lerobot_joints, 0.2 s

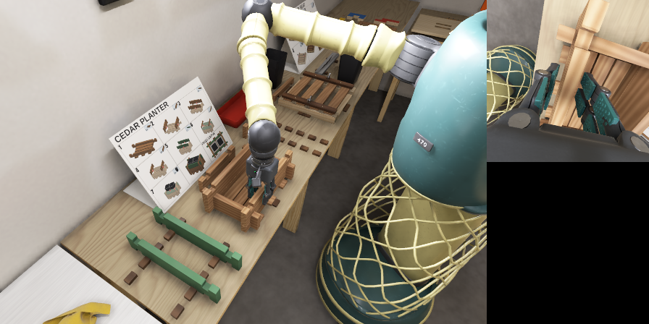R joints 103 45 66 120 91 73 36, 625 -142 98, 0 0 -100, 59 -81 0, 39. Torso joints 693. Camera 915 410 854, -27 -65 -71, -92 38 0
{"j1.pos": 102.7, "j2.pos": 45.4, "j3.pos": 66.1, "j4.pos": 119.8, "j5.pos": 90.7, "j6.pos": 72.8, "j7.pos": 36.4, "grip.pos": 35, "t1.pos": 692.6}

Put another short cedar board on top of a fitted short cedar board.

{"j1.pos": 102.8, "j2.pos": 45.4, "j3.pos": 66.1, "j4.pos": 119.8, "j5.pos": 90.7, "j6.pos": 72.9, "j7.pos": 36.3, "grip.pos": 35, "t1.pos": 692.7}
